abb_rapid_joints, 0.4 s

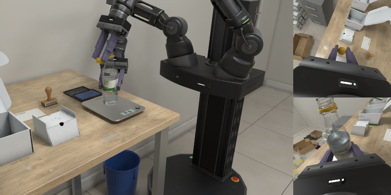R joints -110 -49 -116 129 -2 -11 -76, 580 -113 104, 71 56 -43, 62 -78 0, 60. L joints -60 50 -42 71 -8 48 39, 663 -63 247, 57 5 -82, 10 -100 0, 31. Torso joints 595. Camera 1304 722 535, -69 -61 -40, -67 74 4
T_ROB_R: MoveAbsJ [-110.3,-49.1,-115.6,129.3,-2.3,-11.1,-75.8], vmax, fine, tool0;
T_ROB_R: g_MoveTo 60.3;
T_ROB_L: MoveAbsJ [-59.7,50.0,-41.6,71.0,-8.3,48.4,39.0], vmax, fine, tool0;
T_ROB_L: g_MoveTo 30.5;
Set_torso [595.0];

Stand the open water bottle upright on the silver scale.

T_ROB_R: MoveAbsJ [-110.4,-49.9,-116.2,129.1,-2.9,-11.3,-76.1], vmax, fine, tool0;
T_ROB_R: g_MoveTo 51.0;
T_ROB_L: MoveAbsJ [-59.7,50.0,-41.6,70.9,-8.3,48.4,39.0], vmax, fine, tool0;
T_ROB_L: g_MoveTo 18.2;
